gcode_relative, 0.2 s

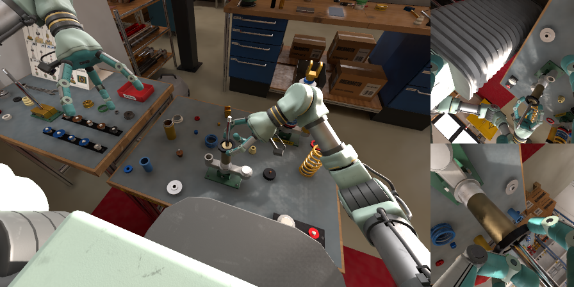R 450 95 914, -34 65 -68, -36 58 74, 54, tips 0 28 102, 35 22 146, -33 13 146. L 335 379 1105, -37 -56 -74, 40 62 -68, 142, tips 0 82 147, 71 -41 147, -71 -41 147. Base. Head 19 51. Camera 97 28 1366, 59 21 -78, 33 -94 0

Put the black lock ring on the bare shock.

T1 G91 G1 X0.4 Y-0.4 Z-1.7 A0.0 B0.0 C0.0 S35.3
